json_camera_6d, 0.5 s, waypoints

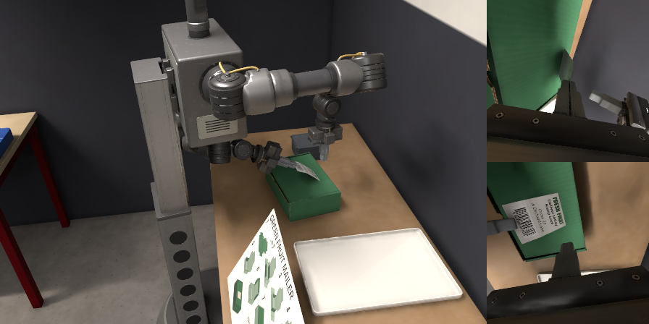R 287 -18 1557, 5 84 54, 96 -19 20, 0. L 181 9 1607, 91 26 33, 38 -83 -40, 0. Base. Camera 1835, -5 -83 -55
{"right": {"position": [0.287, -0.018, 1.557], "rotation": [-0.269, -0.513, 0.815, 0.962, -0.186, 0.200], "gripper": 0.000}, "left": {"position": [0.181, 0.009, 1.607], "rotation": [-0.166, -0.489, 0.856, 0.382, -0.832, -0.401], "gripper": 0.000}, "base": [0.000, 0.000, 0.000]}

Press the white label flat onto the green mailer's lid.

{"right": {"position": [0.265, 0.006, 1.606], "rotation": [-0.269, -0.514, 0.814, 0.962, -0.188, 0.199], "gripper": 0.000}, "left": {"position": [0.166, 0.040, 1.622], "rotation": [-0.164, -0.490, 0.856, 0.384, -0.831, -0.402], "gripper": 0.000}, "base": [0.000, 0.000, 0.000]}
